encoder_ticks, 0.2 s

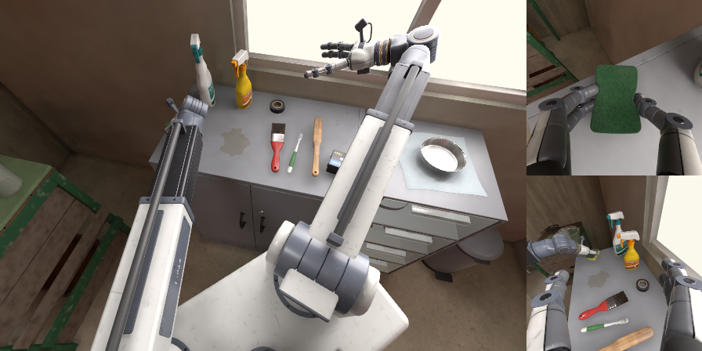R joints 62 103 116 69 -102 16, 479 -503 310, 75 54 -39, 54 -84 -12, 126, tips 0 -75 146, 12 74 147, -12 74 147. L joints -31 84 197 -32 -60 146, 724 -109 40, 61 17 -77, 25 -97 -1, 47, tips 0 34 146, 12 -30 147, -12 -31 147. Torso joints 680. Camera 20 -38 736, 45 -28 -85, -53 -85 0
2755,3214,116,2833,890,2232,126,0,-75,146,12,74,147,-12,74,147,1691,3009,197,1678,1371,3714,47,0,34,146,12,-30,147,-12,-31,147,680

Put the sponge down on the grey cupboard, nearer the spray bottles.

2755,3214,116,2833,890,2232,126,0,-75,146,12,74,147,-12,74,147,1695,2997,198,1674,1380,3723,32,0,29,145,12,-28,147,-12,-27,146,680
